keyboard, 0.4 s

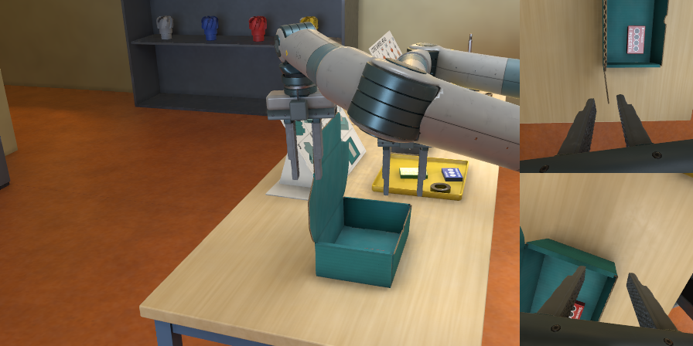R 317 612 1335, -1 100 0, 99 1 -16, 68. L 71 464 1116, 5 100 -2, 97 -5 -22, 35. Base. Camera 1511, -2 38 92, 100 5 0

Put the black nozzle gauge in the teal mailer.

R> d49 f3 w69 q6
